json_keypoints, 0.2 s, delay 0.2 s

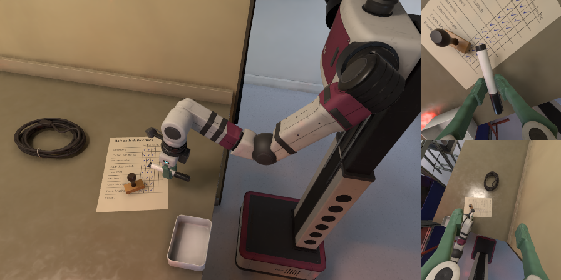R 513 59 638, 50 10 -86, 4 -99 -9, 100. L 509 240 73, 14 -2 -99, -19 -98 -1, 15. Camera 347 746 812, 6 -66 -75, -99 -16 6
{"right": {"points": [453.1, 47.1, 740.9, 510.7, 118.9, 643.4, 515.7, -0.5, 632.3]}, "left": {"points": [492.3, 242.0, 191.5, 505.6, 222.4, 72.5, 512.4, 257.1, 72.8]}}

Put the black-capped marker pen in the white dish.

{"right": {"points": [452.7, 47.3, 741.1, 510.4, 119.1, 643.5, 515.4, -0.3, 632.4]}, "left": {"points": [455.3, 289.5, 232.8, 474.4, 273.6, 114.5, 485.4, 300.7, 116.3]}}
